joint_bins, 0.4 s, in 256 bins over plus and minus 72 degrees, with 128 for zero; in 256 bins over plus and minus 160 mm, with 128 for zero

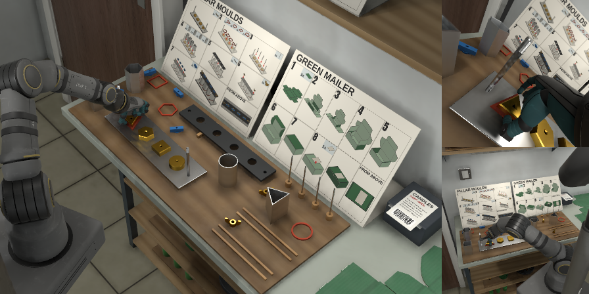R joints -40 49 -36 99 23 7 28, 584 66 24, 5 9 -99, 90 -44 1, 34, tips 13 8 93, 13 72 93, 5 38 53. Torso joints 576. Base. Camera -595 -766 1349, 64 30 -71, 43 -90 1

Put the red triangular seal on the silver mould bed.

128 128 128 128 128 128 128 147 128 122 134 128 133 134 128 127 133 128 128 128 128
